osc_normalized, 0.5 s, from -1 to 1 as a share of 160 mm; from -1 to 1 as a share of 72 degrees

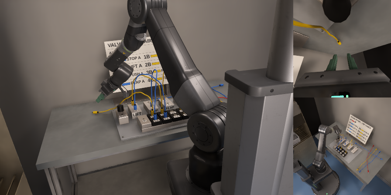R 617 379 104, 37 62 -69, -86 51 0, 32. Base. Camera -451 244 523, 92 -9 -38, -13 -99 -7

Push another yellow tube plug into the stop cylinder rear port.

[0.008, -0.004, -0.041, 0.008, 0.000, -0.013, 0.43, 0.000, 0.000, 0.000]
